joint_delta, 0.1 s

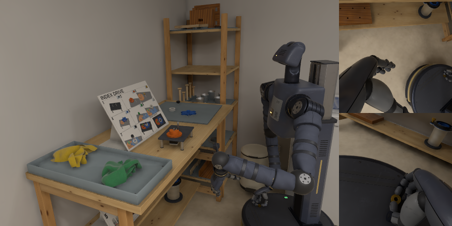R joints -12 20 -77 53 -84 -45 171, 131 -107 264, 11 41 -91, 97 -26 0, 7, tips 18 30 106, 18 61 108, 7 43 70, -10 40 62, -21 39 56. L joints 25 45 -20 95 78 -100 25, 425 265 689, -68 -35 -64, -73 27 63, 96, tips 15 12 123, 21 -106 124, 4 -106 125, -13 -107 122, -28 -104 102. Torso joints 519. Base. Camera 655 1309 1375, 3 -95 -30, -100 -1 -5

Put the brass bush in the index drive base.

R493514507534512500475497t499501499i500496498m500500498r500501498l501500499 B500500500
